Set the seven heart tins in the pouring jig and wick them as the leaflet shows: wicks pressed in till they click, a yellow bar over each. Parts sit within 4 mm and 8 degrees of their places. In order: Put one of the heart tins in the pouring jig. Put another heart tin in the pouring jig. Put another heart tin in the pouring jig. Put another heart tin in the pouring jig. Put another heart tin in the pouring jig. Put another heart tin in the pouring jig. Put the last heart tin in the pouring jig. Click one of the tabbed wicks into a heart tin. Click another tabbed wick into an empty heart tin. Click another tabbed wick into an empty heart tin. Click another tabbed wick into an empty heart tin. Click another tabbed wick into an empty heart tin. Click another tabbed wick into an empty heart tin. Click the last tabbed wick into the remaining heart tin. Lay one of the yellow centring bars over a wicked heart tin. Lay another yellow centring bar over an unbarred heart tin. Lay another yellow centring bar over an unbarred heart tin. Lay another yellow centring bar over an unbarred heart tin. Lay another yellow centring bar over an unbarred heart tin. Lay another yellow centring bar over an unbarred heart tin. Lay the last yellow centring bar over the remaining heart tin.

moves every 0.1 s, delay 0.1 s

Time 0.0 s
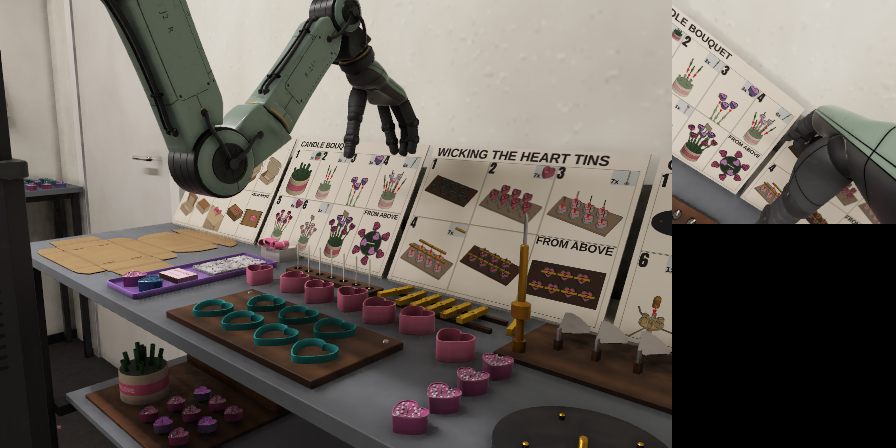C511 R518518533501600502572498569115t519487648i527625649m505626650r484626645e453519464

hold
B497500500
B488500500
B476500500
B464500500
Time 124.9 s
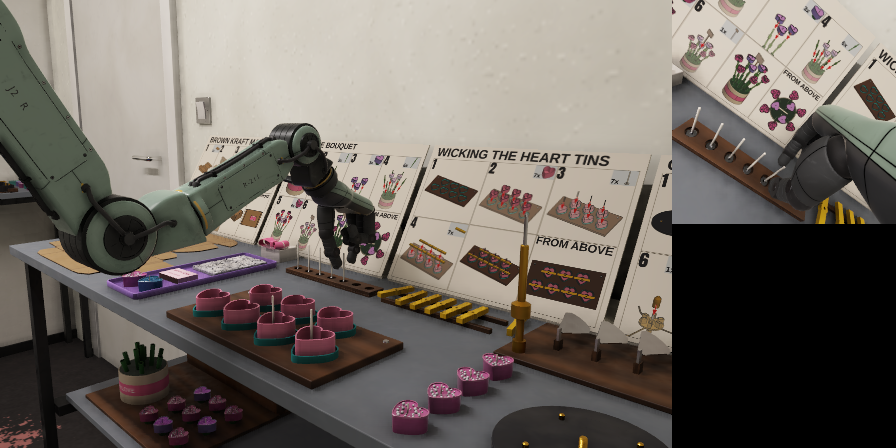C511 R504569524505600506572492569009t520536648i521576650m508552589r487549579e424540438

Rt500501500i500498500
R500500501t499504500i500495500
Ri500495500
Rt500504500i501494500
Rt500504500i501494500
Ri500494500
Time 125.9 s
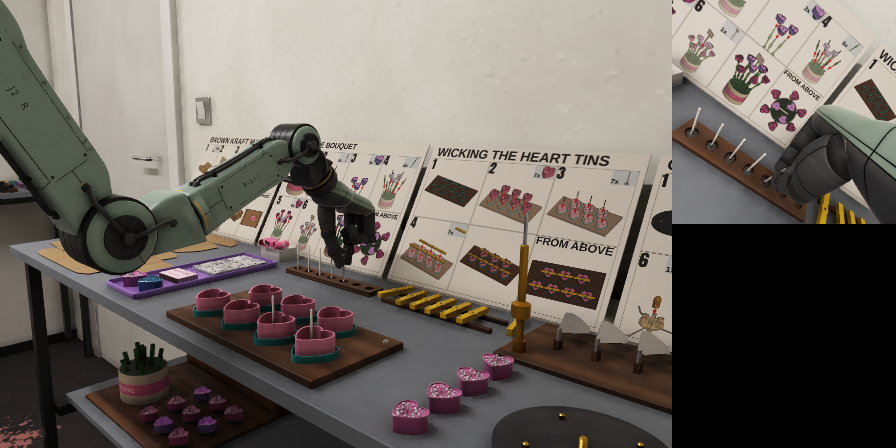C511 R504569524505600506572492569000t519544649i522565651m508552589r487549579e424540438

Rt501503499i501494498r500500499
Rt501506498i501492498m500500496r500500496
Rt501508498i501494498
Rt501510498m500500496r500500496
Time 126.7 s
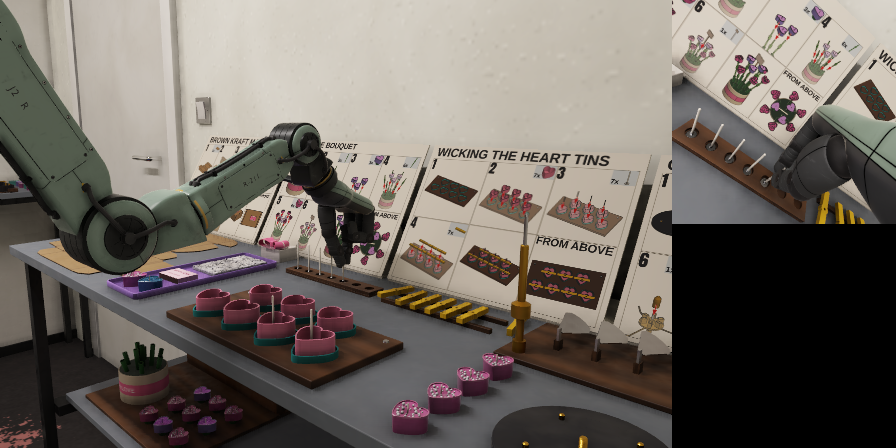C511 R504568524505600506572492569000t519546649i523563651m508552582r487549573e424540438

R501484500i501491497m500501497r500501497
R500479499
R497475496i501494498m500501498r500501498
R489482485
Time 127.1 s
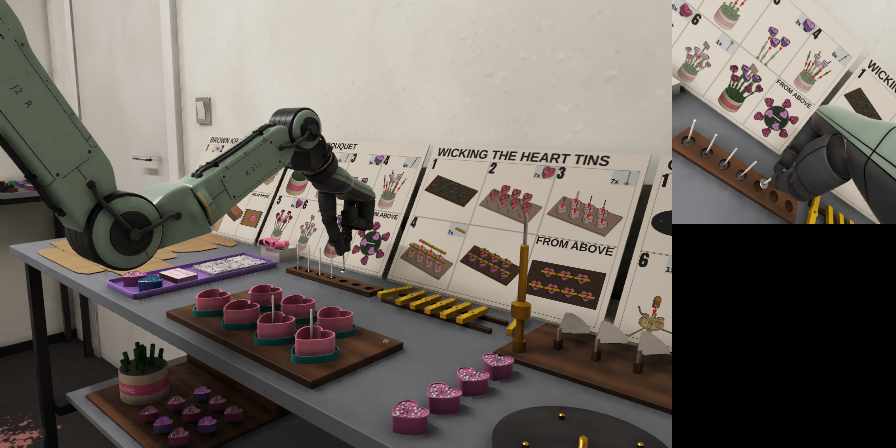C511 R504561524506600507572491569000t519544649i523561650m508553579r487550570e426539439

R481491474
R477497470
R477500470
R479503470
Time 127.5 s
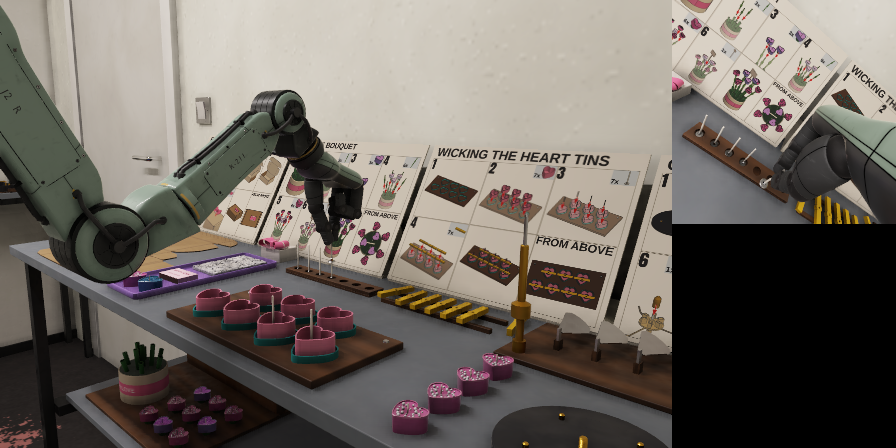C511 R497556515506600507572491569000t519544649i523561650m508553578r487550569e421543434

R480503469t503509497i500496498r500501500
R480501468
R480499467
R480499466
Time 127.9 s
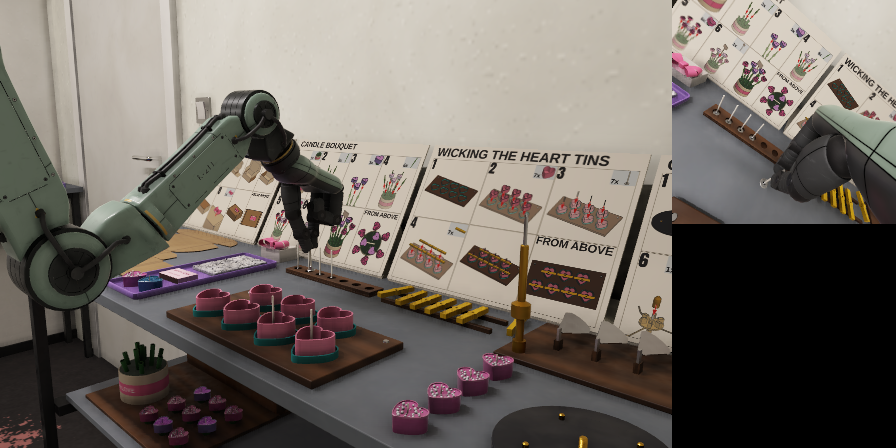C511 R488556501506600507572491569000t520544649i523560650m508553578r487551569e412548424

R480499466
R478500466
R477501467
R477501468
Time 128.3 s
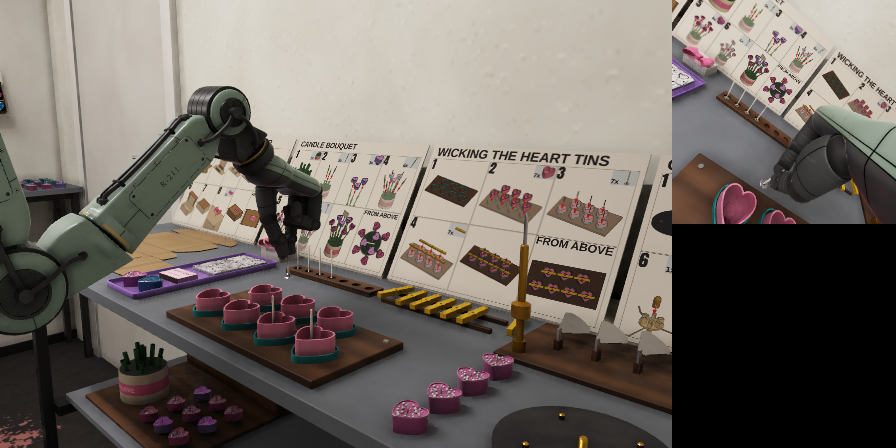C511 R479555486506600507572491569000t520543649i523560650m508553578r487551569e403551414

R477500469
R479500471
R482501473
R484503476
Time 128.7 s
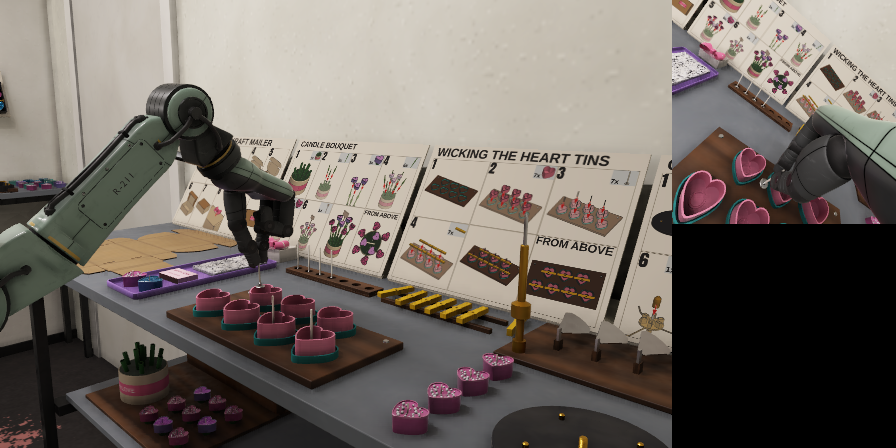C511 R469555473506600507572491569000t520543649i523560650m508553578r487551569e391553404

R486505480
R491511488
R496516494
R499516498
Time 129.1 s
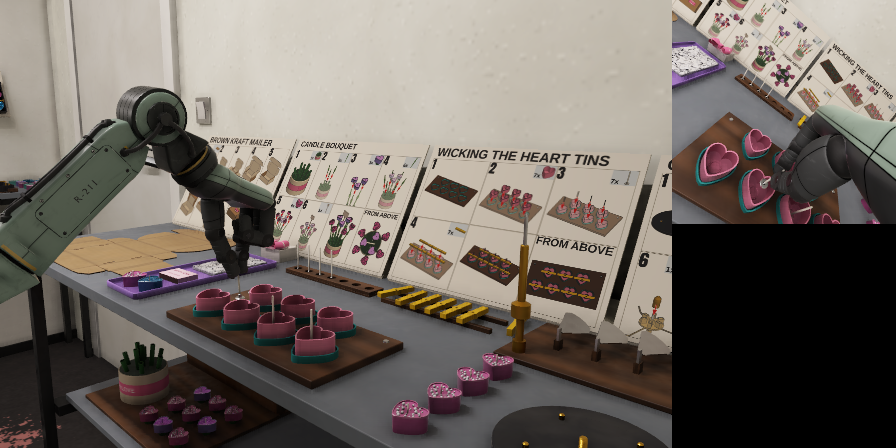C511 R463558464506600507572491569000t520543649i523560650m508553578r487551569e382552398

R500513500
R501509500
R501507499
hold
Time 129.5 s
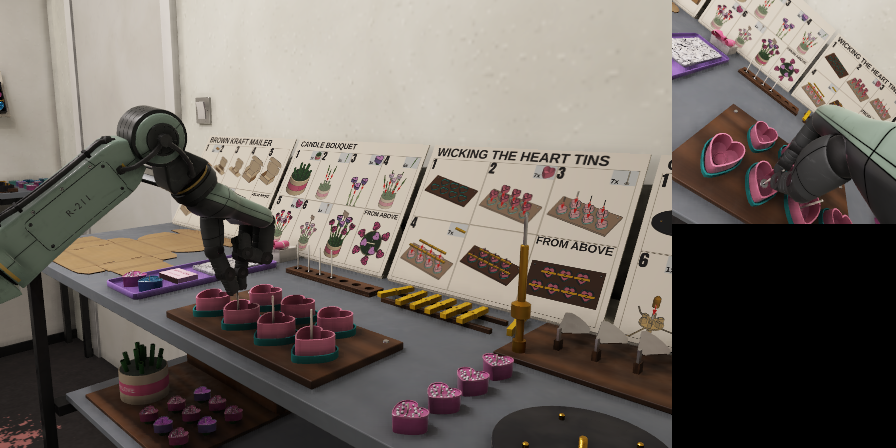C511 R463564464505600506572492569000t520543649i523560650m508553578r487551569e378552396

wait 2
R500500501
R500501501
R500502501
R500503500
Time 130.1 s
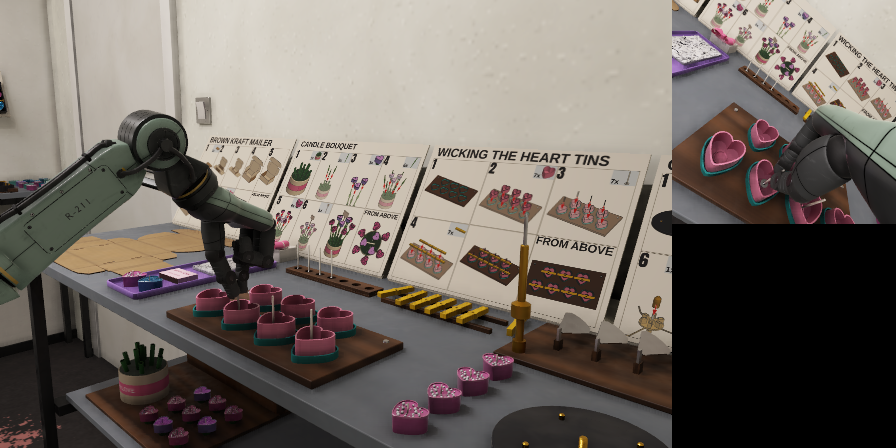C511 R463565464505600506572492569000t520543649i523560650m508553578r487551569e378552395

R500504500
R500503500
R500502501
R500502500
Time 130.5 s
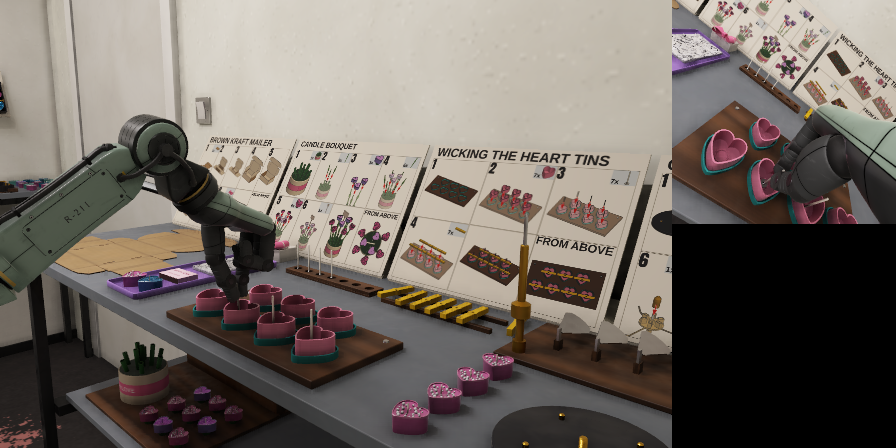C511 R463566464505600506572492569000t520543649i523560650m508553578r487551569e377552395

R500502500
R500502499
hold
R500502500
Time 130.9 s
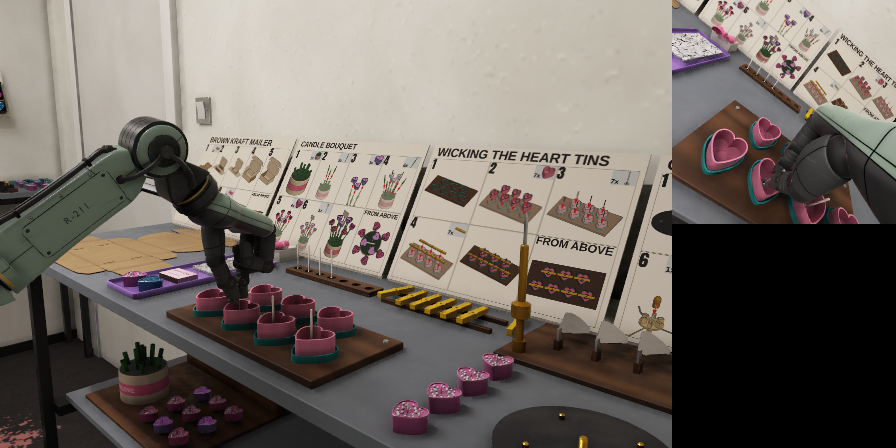C511 R463567464505600507572492569000t520544649i523560650m508553578r487551569e377552395

R500503500
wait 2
R500503500
hold
R500503499
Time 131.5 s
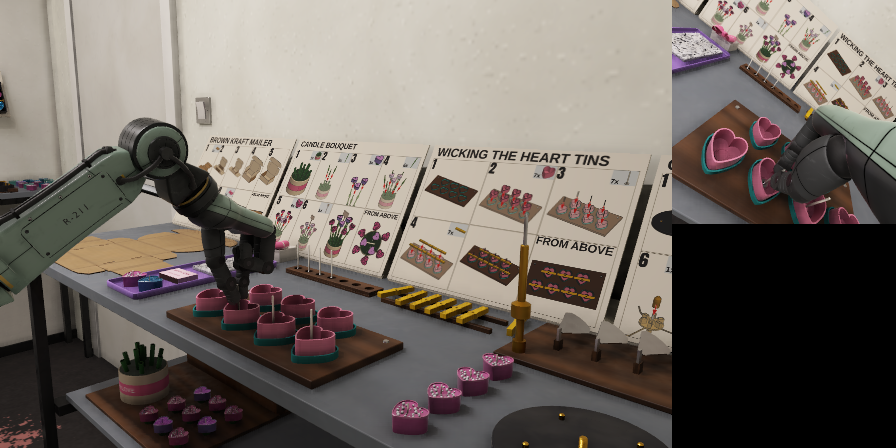C511 R463567464506600507572491569000t520544649i523560650m508553578r487551569e377552395

hold
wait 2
R499501500
R499500500
R500499500
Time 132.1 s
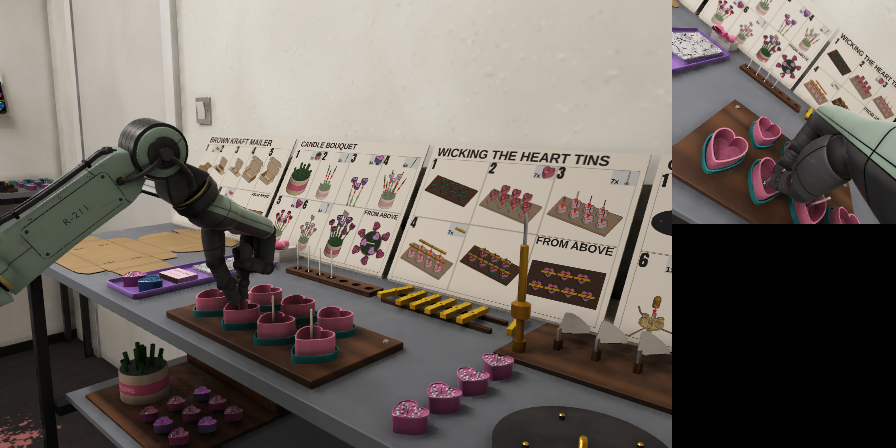C511 R463567464505600507572492569000t520544649i523560650m508553578r487551569e377552395

R500499500
hold
hold
R500499500
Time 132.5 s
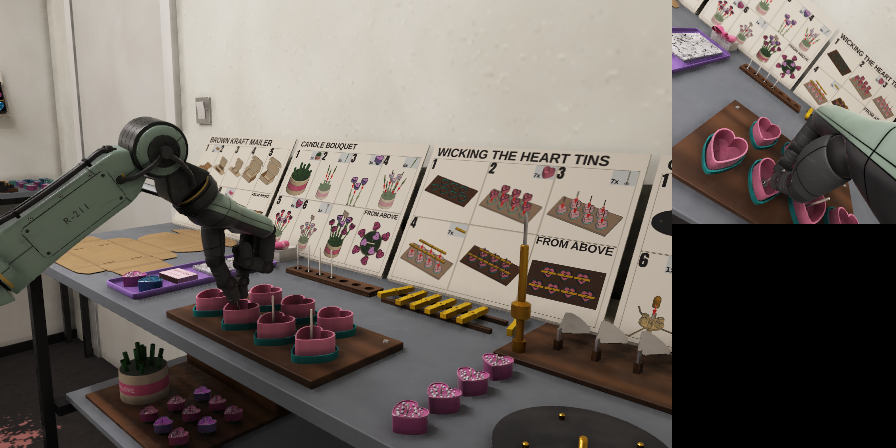C511 R463567464505600506572492569000t520543649i523560650m508553578r487551569e377552395

R500498501
R500498501
R500498500
hold
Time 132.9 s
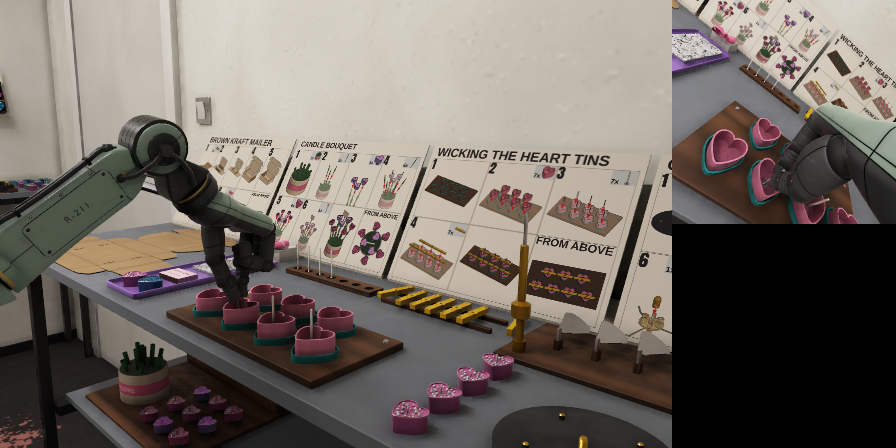C511 R463566464505600506572492569000t520543649i523560650m508553578r487551569e377552395

hold
hold
R500501500
R500502500
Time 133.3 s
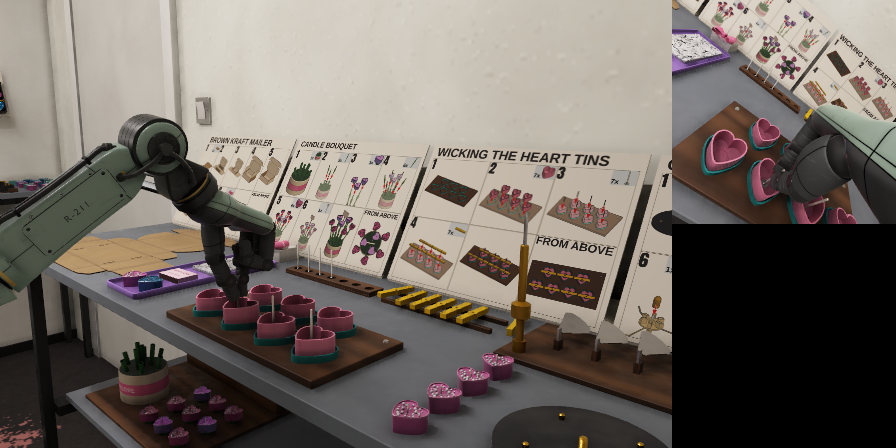C511 R463566464505600506572492569000t520543649i523560650m508553578r487551569e377552395

R500502500
Rt501507498i501498499
Rt500502499i500499500
Rt500499500i500501500
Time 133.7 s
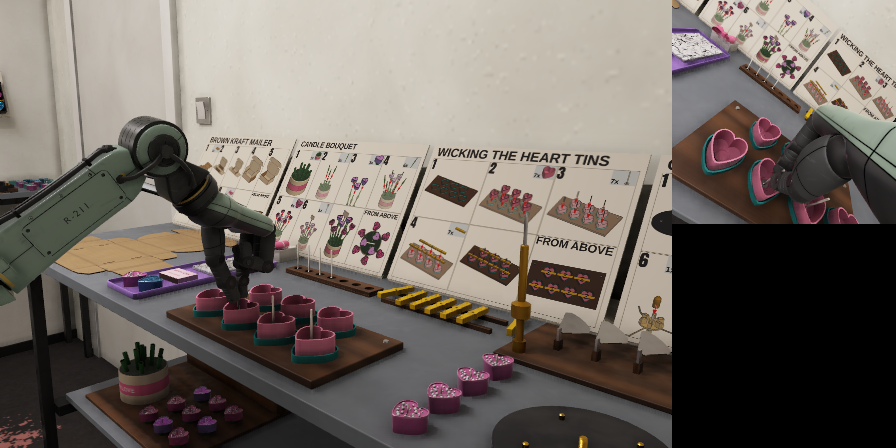C511 R463566464505600506572492569000t520543649i523560650m508553578r487551569e377552395

hold
Ri500502500
Rt501500500i499503501
Rt501498500i499506502
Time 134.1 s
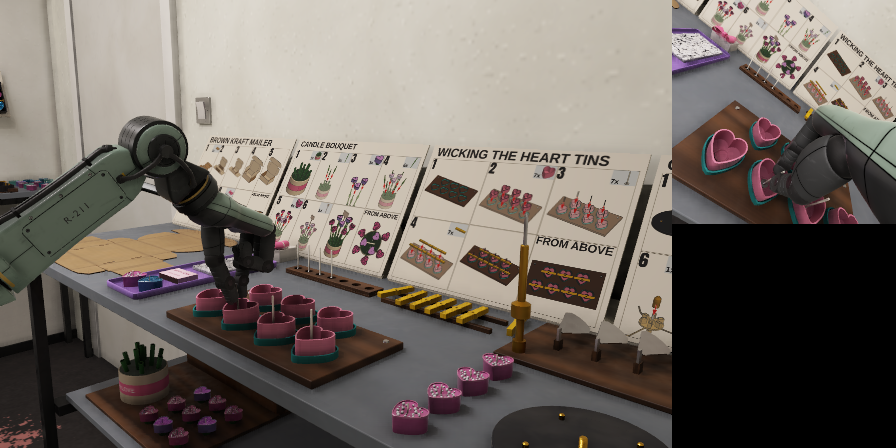C511 R463566464505600506572492569000t519541649i523559649m508553578r487551569e377552395

Rt501494499i498512501m500499503r500499503
Rt500491499i498516500m500499507r500499506
Ri498514500m500500507r500499507
Rt499497500i499507500m500500503r500499506
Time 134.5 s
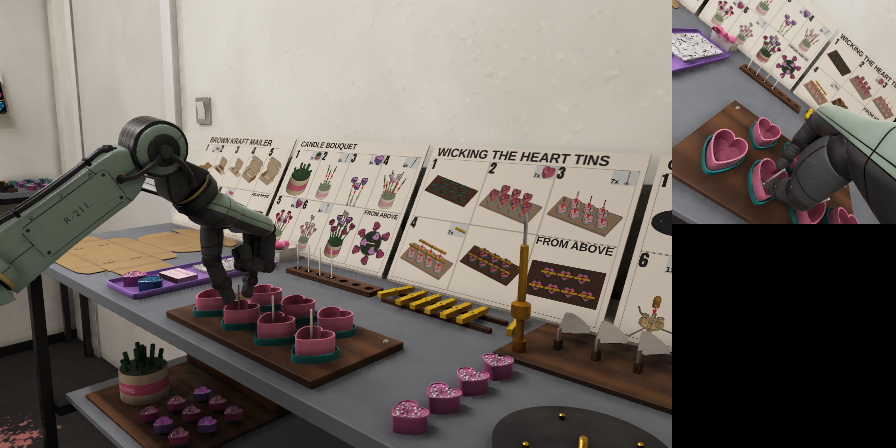C511 R463566464505600506572492569009t520534648i521572650m508552583r487550573e377552395

Ri500501500m499500503r500499505
Rt500502500m499500503
Rt500503500
Rt500503500m500500503
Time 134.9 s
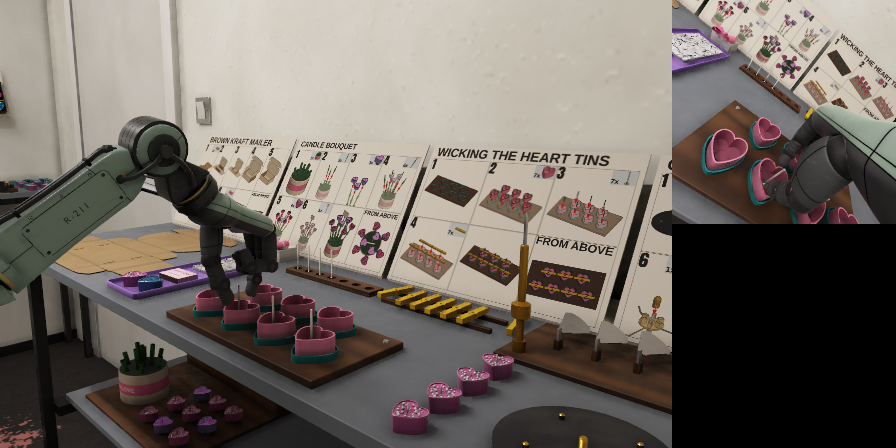C511 R463566464505600506572492569012t519533648i521576650m508552587r487549579e377552395

hold
hold
R499494499t500501500
R499487500
R501480503
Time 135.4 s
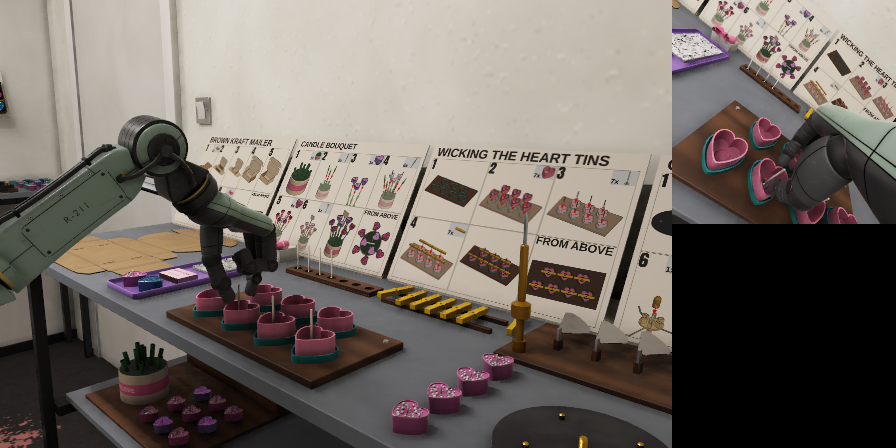C511 R463566464505600506572492569009t519536648i521576650m508552589r487549579e377552395

R504477508
R510485519
R515495529
R517500535
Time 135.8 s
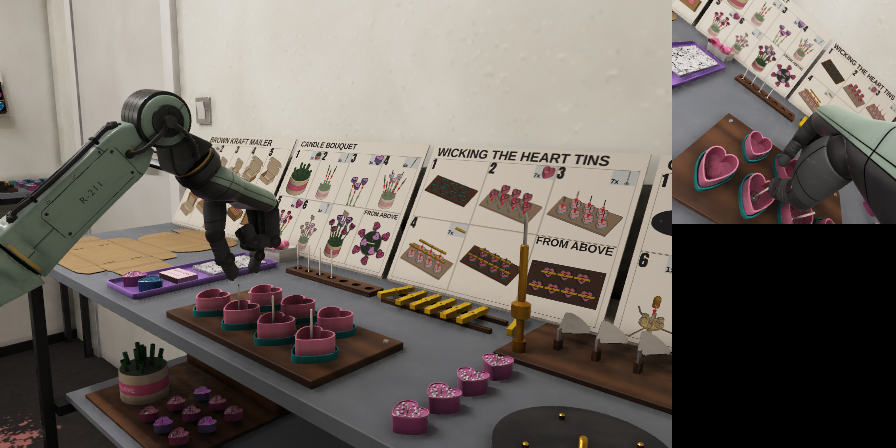C511 R465557468506600507572491569009t519536648i521576650m508552589r487549579e385553400

R517501537
R518501537
R520500536
R520500536
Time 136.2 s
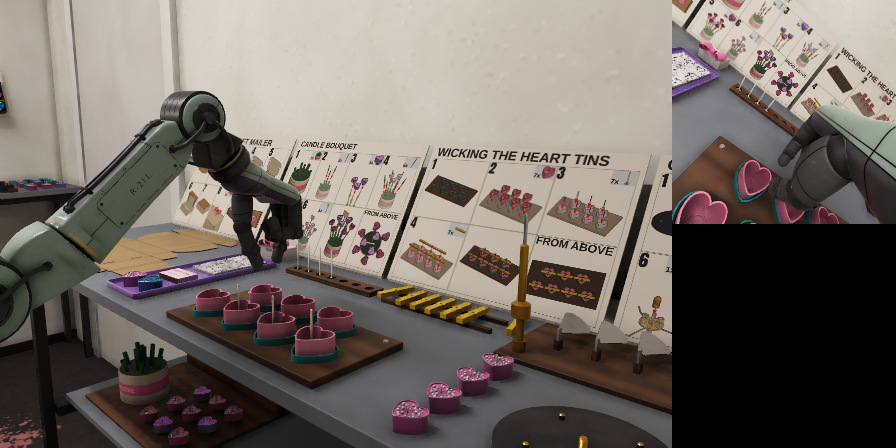C511 R473558484505600506572492569009t519536648i521576650m508552589r487549579e398552410

R518501536
R517500536
R517499537
R519499536
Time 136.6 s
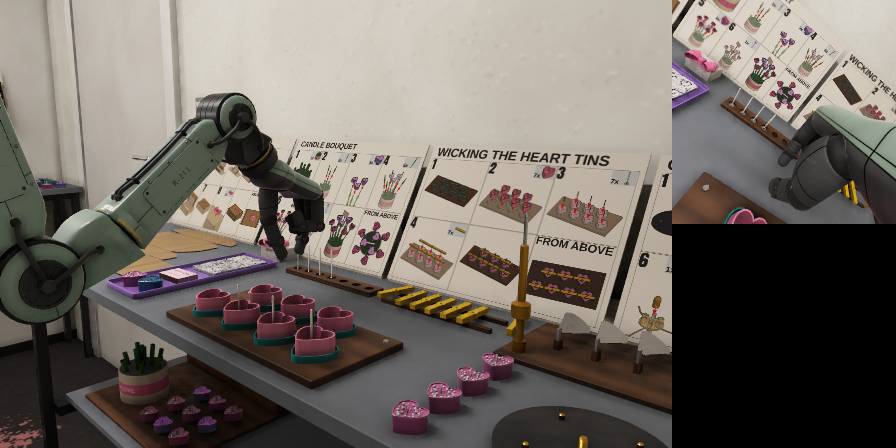C511 R481558500505600506572493569009t519536648i521576650m508552589r487549579e408549421

R520500535
R520501534
R519501534
R518501533
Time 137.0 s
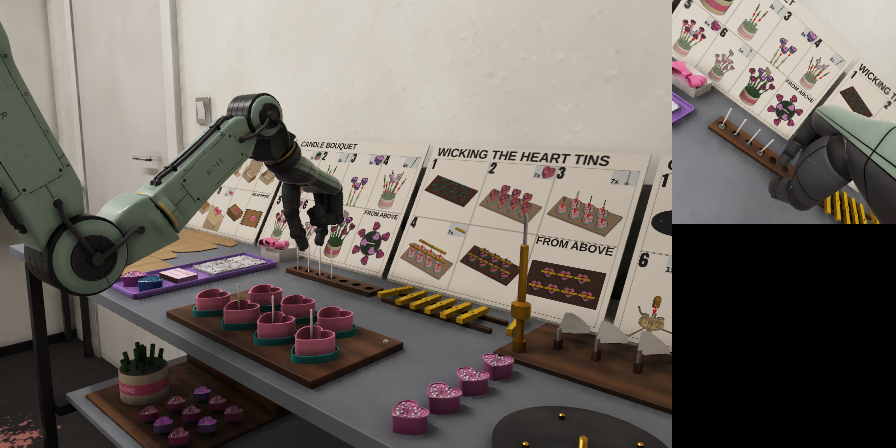C511 R489558516505600506572493569009t519536648i521576650m508552589r487549579e417544433

R516502531
R513509523
R508517514
R504520506
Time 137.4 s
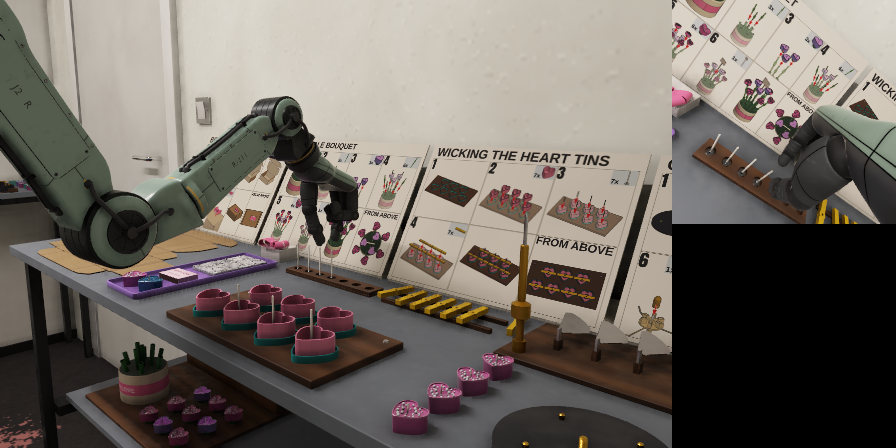C511 R496560529505600506572493569009t519536648i521576650m508552589r487549579e423539442

R501519502
R500516499
R500511499
R500505499
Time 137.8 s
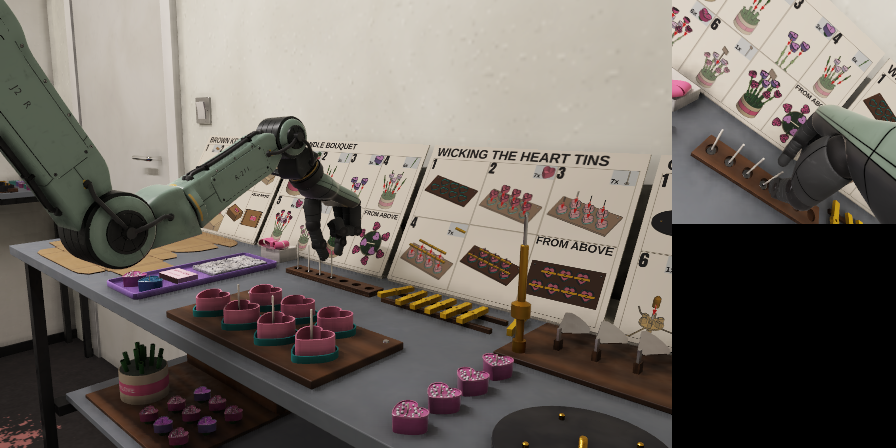C511 R497568531505600506572492569009t519536648i521576650m508552589r487549579e422539441

hold
hold
hold
R501500500t500503500i500496500
R502500500t500501500i500497499
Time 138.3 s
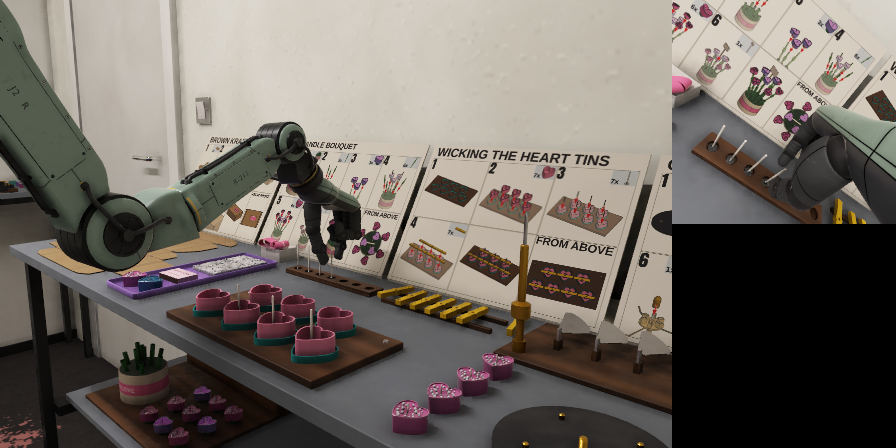C511 R497569530505600506572492569009t519536648i521576650m508552589r487549579e422540441

Rt501505499i501493498m500500498r500500498
Rt500501500i500497500m500500501r500500501
Rt500504501i500498501m500500501r500500501
Rt499502501i500498501m500500501
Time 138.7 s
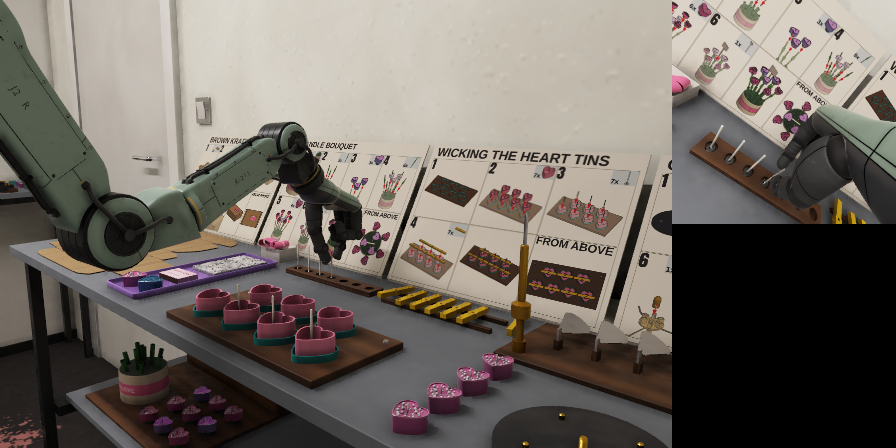C511 R498569530505600506572492569002t520540648i522570649m508552588r487549579e422539441

Rt500504500i501495500
Rt500506500i501494500
Rt500506500i501494500
Rt500505500
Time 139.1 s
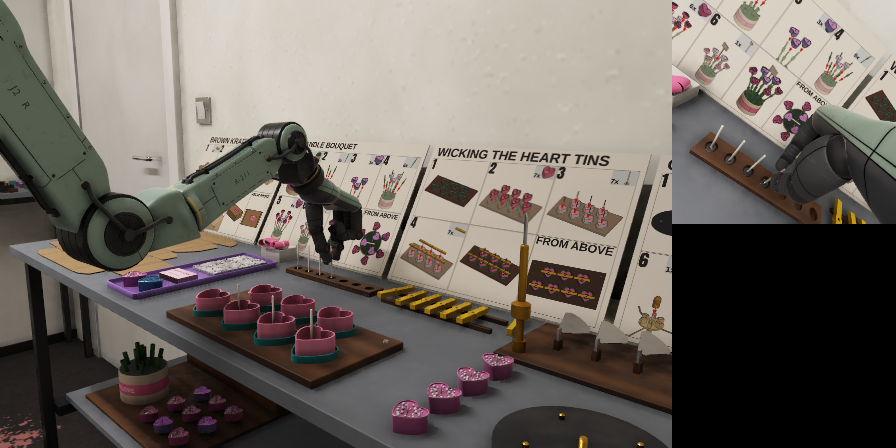C511 R498569530505600506572492569000t520543649i522567651m508552590r487549580e422539441

Rt500502499
Rt501505498i501494498m500500498r500500498
Rt501507497i501492497m500500496r500500496
Rt501508498
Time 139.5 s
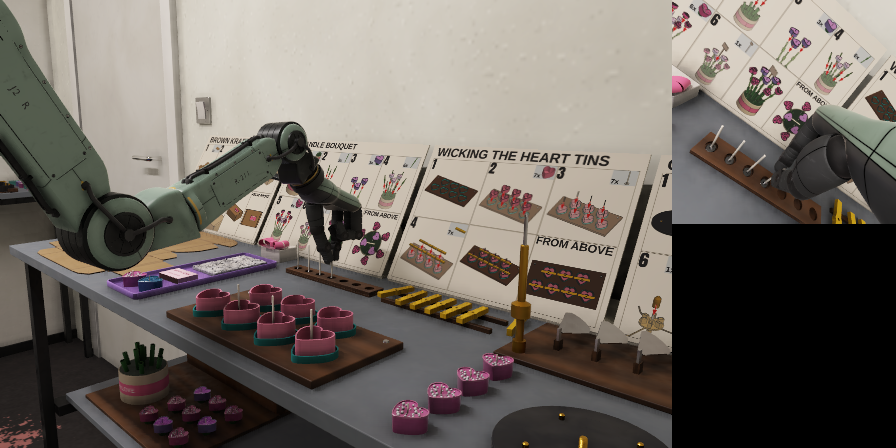C511 R498569530505600506572492569000t519546649i522564651m508552589r487549580e422539441

Rm500500496r500500496
Rm500500496r500500497
Rm500500496r500500497
Rm500500496r500500497
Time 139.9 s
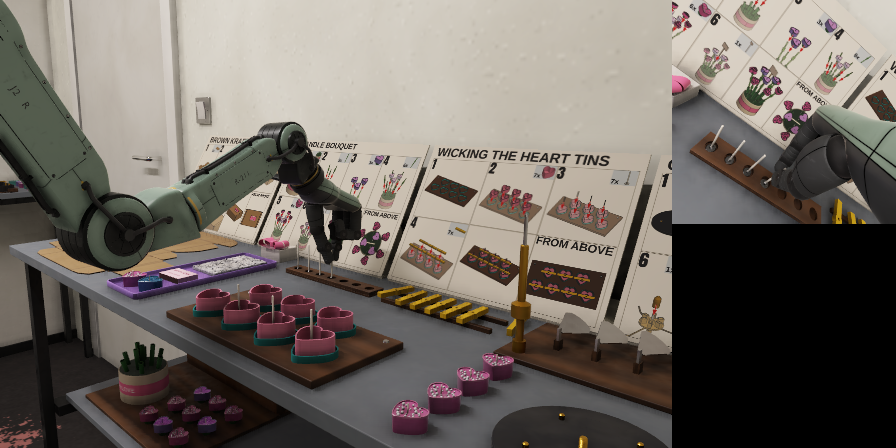C511 R498569530505600506572492569000t519547649i522564650m508553584r487549575e422539441

R501499500
R501496500m500500497r500501497
R501491499
R500486499
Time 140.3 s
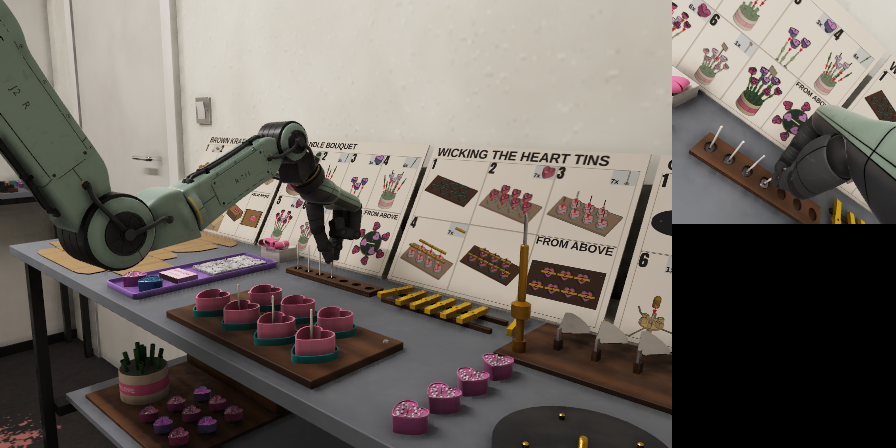C511 R498568530505600506572492569000t519547649i522564650m508553580r487549571e422539441

R500482499m500501499r499501499
R498478497
R494476492
R485483484
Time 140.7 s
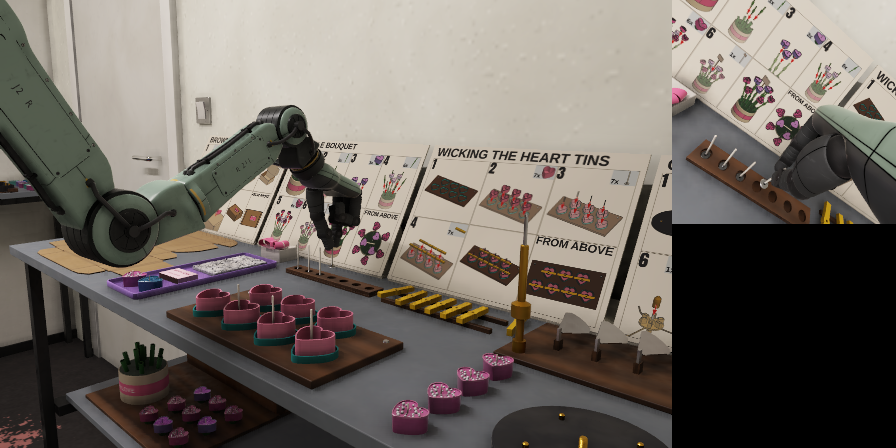C511 R498560530506600507572491569000t519547649i522564650m508553578r486550570e423538442

R477491476
R474497473
R474499472
R472500470
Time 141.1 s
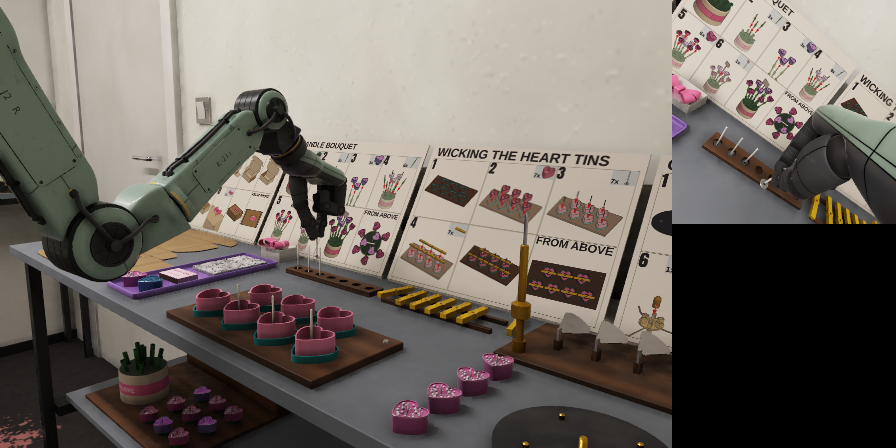C511 R489555520506600507572491569000t519547649i522564650m508554578r486551569e418543436

R471500469
R471501470
R471501471
R471502472
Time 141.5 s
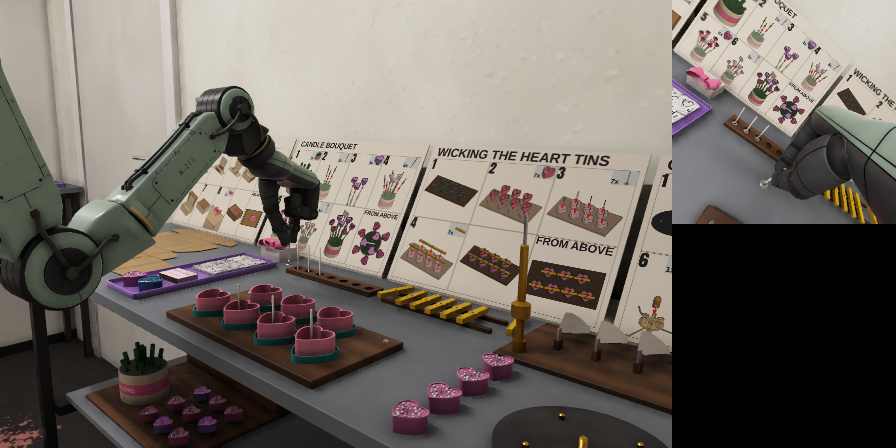C511 R477555507506600507572491569000t519547649i522564650m508554578r486551569e408548425

R473503472
R474503472
R474502473
R474501474
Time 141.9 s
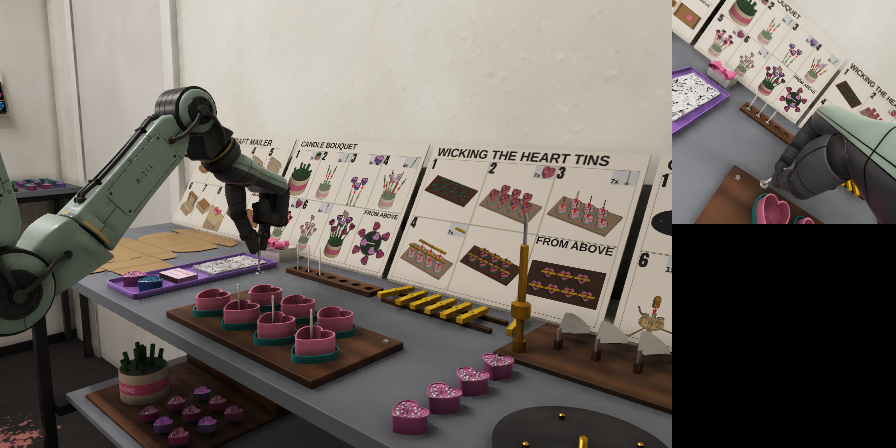C511 R465555495506600507572491569000t519547649i522564650m508554578r486551569e398552414

R475501476
R477501476
R481502477
R487508483
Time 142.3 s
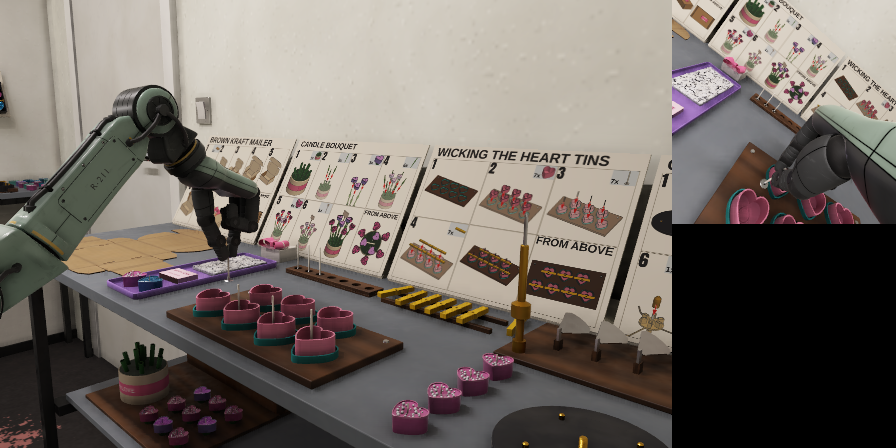C511 R454556484506600507572491569000t519547649i522564650m508554578r486551569e389553402

R492514490
R496516496
R498515499
R499512499
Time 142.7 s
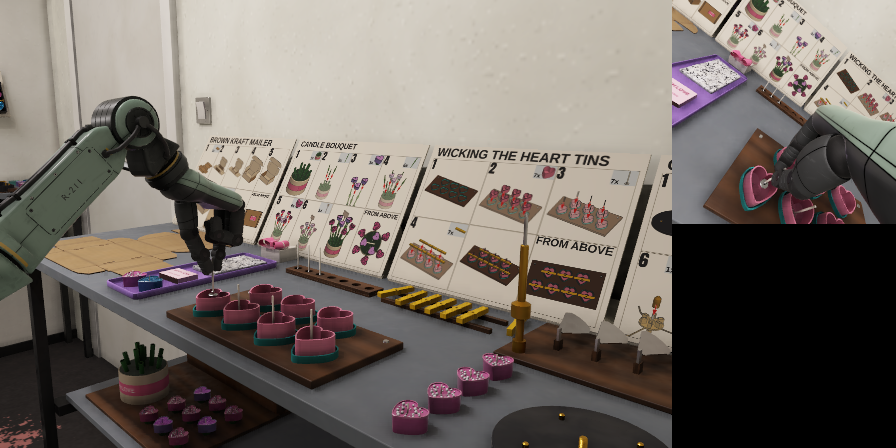C511 R450561479506600507572491569000t519547649i522564650m508554578r486551569e383552394

R500508499
R500504500
hold
hold
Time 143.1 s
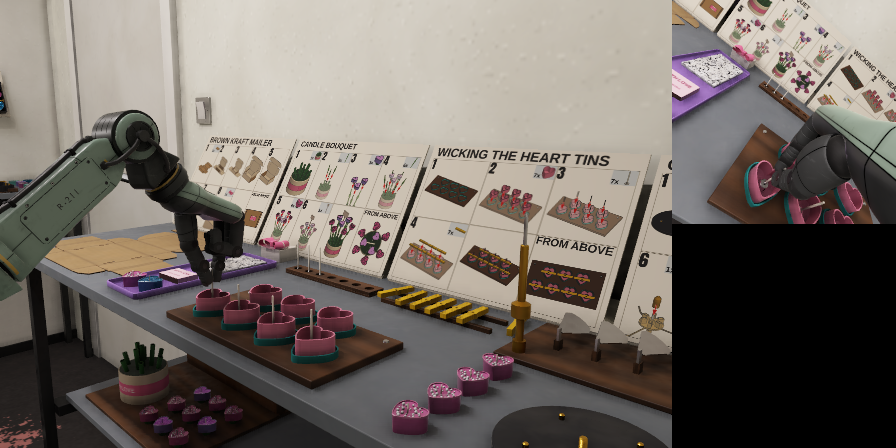C511 R449564479505600506572492569000t519547649i522564650m508554578r486551569e381552392

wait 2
R499501500
hold
R500502500
R500503500
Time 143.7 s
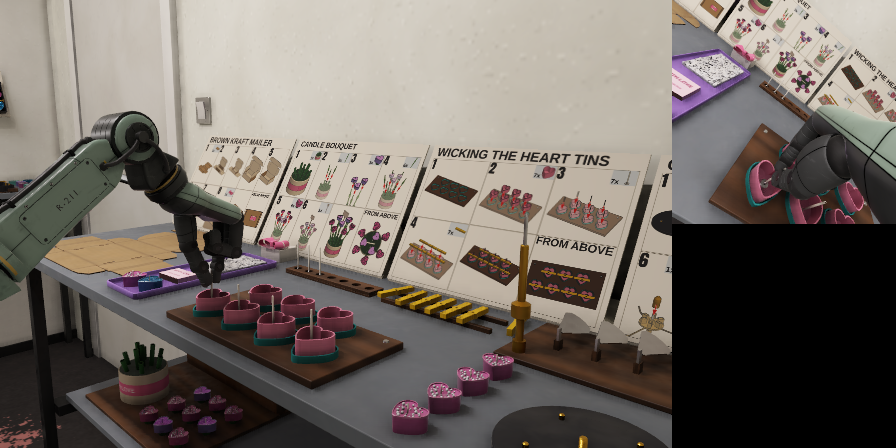C511 R449565479505600506572492569000t519547649i522564650m508554578r486551569e381552392

hold
R500502500
hold
R501502500
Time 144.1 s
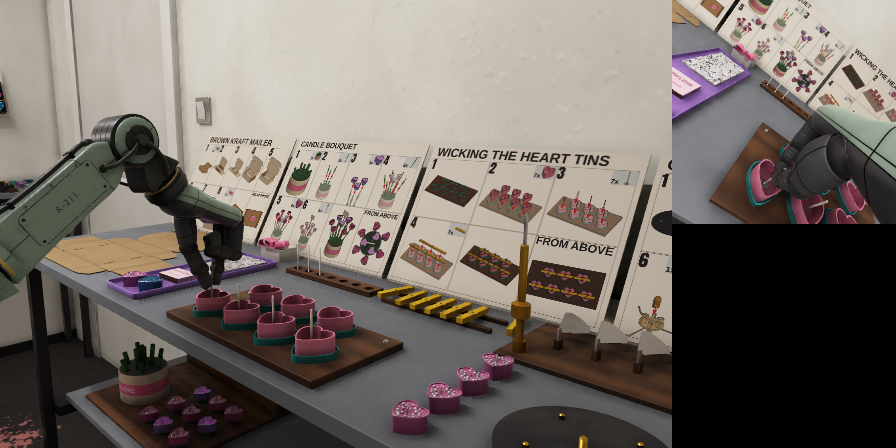C511 R449566479505600506572492569000t519547649i522564650m508554578r486551569e380552391

hold
R499502500
hold
R499502500
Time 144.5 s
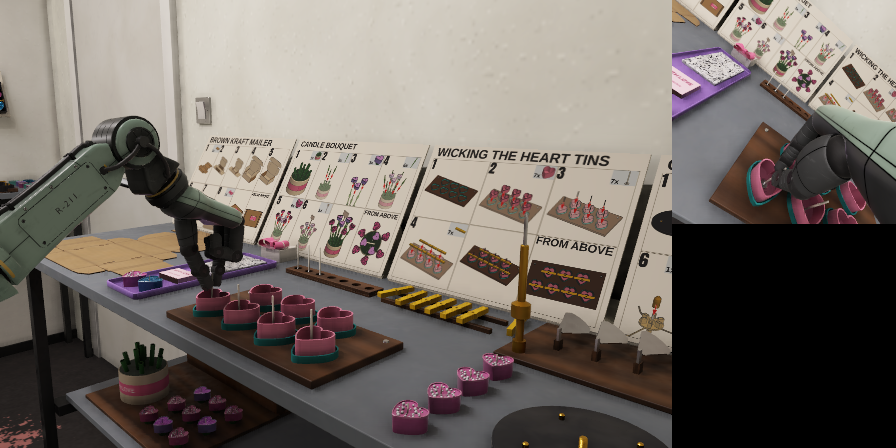C511 R449566479505600507572492569000t519547649i522564650m508554578r486551569e380552391

R500502500
R500502500
hold
hold
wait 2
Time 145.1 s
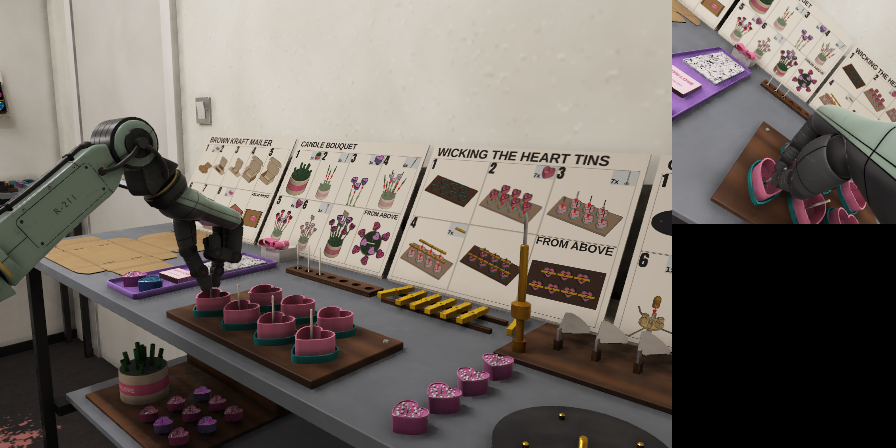C511 R449567479505600507572491569000t519547649i522564650m508554578r486551569e380552391

R500499500
R500497500
R500497500
R500497500
hold
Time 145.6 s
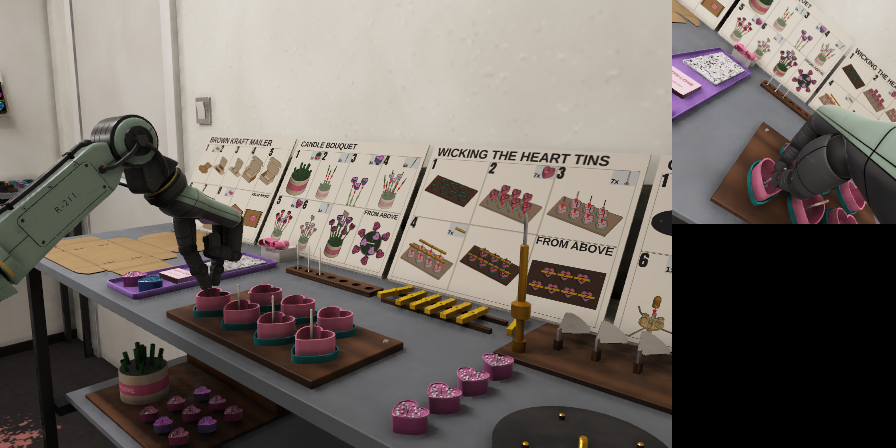C511 R449566479505600506572492569000t519547649i522564650m508554578r486551569e380552391

hold
hold
R500502501
R500504501
